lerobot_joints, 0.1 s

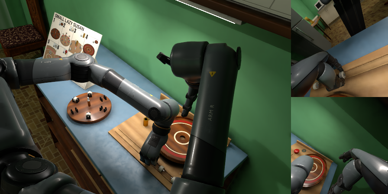R joints 66 80 -29 99 -101 90 -147, 556 -242 337, 0 0 -100, 100 0 0, 96, tips 17 -13 122, 29 106 123, 6 107 125, -18 107 121. L joints 83 12 -76 72 112 -81 -88, 469 -147 28, 15 2 -99, 92 36 15, 7, tips 16 -28 123, 25 -60 125, 6 -43 71, -13 -40 63. Torso joints 630. Base. Camera 126 -526 776, 47 59 -65, 80 -60 4
{"right_j1.pos": 65.8, "right_j2.pos": 79.8, "right_j3.pos": -29.1, "right_j4.pos": 99.3, "right_j5.pos": -100.9, "right_j6.pos": 89.9, "right_j7.pos": -147.5, "right_grip.pos": 100, "right_thumb_x.pos": 16.8, "right_thumb_y.pos": -12.6, "right_thumb_z.pos": 122.0, "right_index_x.pos": 29.1, "right_index_y.pos": 106.0, "right_index_z.pos": 123.5, "right_middle_x.pos": 5.6, "right_middle_y.pos": 106.9, "right_middle_z.pos": 124.6, "right_ring_x.pos": -18.0, "right_ring_y.pos": 106.8, "right_ring_z.pos": 121.1, "left_j1.pos": 83.3, "left_j2.pos": 12.4, "left_j3.pos": -76.3, "left_j4.pos": 72.1, "left_j5.pos": 111.8, "left_j6.pos": -80.6, "left_j7.pos": -88.1, "left_grip.pos": 7, "left_thumb_x.pos": 15.6, "left_thumb_y.pos": -28.0, "left_thumb_z.pos": 123.0, "left_index_x.pos": 24.6, "left_index_y.pos": -59.6, "left_index_z.pos": 124.5, "left_middle_x.pos": 5.6, "left_middle_y.pos": -43.5, "left_middle_z.pos": 71.1, "left_ring_x.pos": -13.2, "left_ring_y.pos": -40.3, "left_ring_z.pos": 63.2, "t1.pos": 630.0, "forward.pos": 0.0, "left.pos": 0.0, "turn_left.pos": 0.0}

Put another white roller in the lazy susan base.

{"right_j1.pos": 65.8, "right_j2.pos": 79.8, "right_j3.pos": -29.1, "right_j4.pos": 99.3, "right_j5.pos": -100.9, "right_j6.pos": 89.9, "right_j7.pos": -147.4, "right_grip.pos": 100, "right_thumb_x.pos": 16.8, "right_thumb_y.pos": -12.6, "right_thumb_z.pos": 122.0, "right_index_x.pos": 29.1, "right_index_y.pos": 105.9, "right_index_z.pos": 123.5, "right_middle_x.pos": 5.6, "right_middle_y.pos": 106.9, "right_middle_z.pos": 124.6, "right_ring_x.pos": -18.0, "right_ring_y.pos": 106.8, "right_ring_z.pos": 121.1, "left_j1.pos": 83.9, "left_j2.pos": 13.1, "left_j3.pos": -75.5, "left_j4.pos": 72.8, "left_j5.pos": 112.2, "left_j6.pos": -81.0, "left_j7.pos": -86.9, "left_grip.pos": 0, "left_thumb_x.pos": 18.9, "left_thumb_y.pos": -43.7, "left_thumb_z.pos": 119.0, "left_index_x.pos": 23.6, "left_index_y.pos": -45.7, "left_index_z.pos": 119.6, "left_middle_x.pos": 5.6, "left_middle_y.pos": -43.5, "left_middle_z.pos": 68.8, "left_ring_x.pos": -13.2, "left_ring_y.pos": -40.3, "left_ring_z.pos": 61.0, "t1.pos": 630.1, "forward.pos": -0.1, "left.pos": 0.0, "turn_left.pos": 0.0}
